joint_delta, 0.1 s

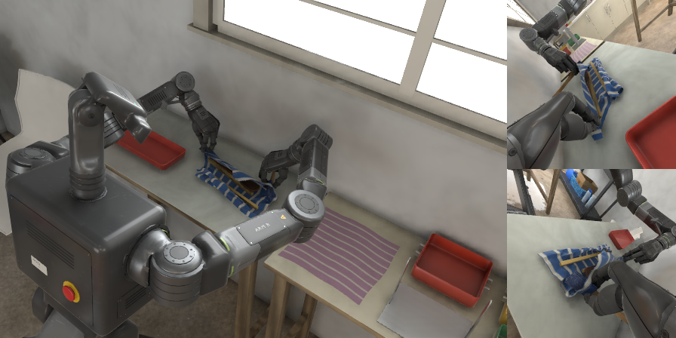R joints 91 19 -77 46 115 -86 -92, 614 -98 819, 9 5 -99, -43 90 1, 3, tips 17 41 123, 25 60 126, 7 59 127, -10 42 56, -22 41 51. L joints 79 23 -44 46 92 -95 -79, 624 183 818, 0 -8 -100, 10 99 -8, 0, tips 12 -46 124, 25 -48 125, 7 -56 128, -10 -43 56, -22 -42 51. Torso joints 180. Base. Camera -319 -608 1757, 65 41 -64, 58 -81 7

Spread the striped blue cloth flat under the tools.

R501502499494497495493497t504534479i494476489m497477487r500500500l500500500 L501506500496495496496500t509461476i492519489m497527483r500500500l500500500 B500500500
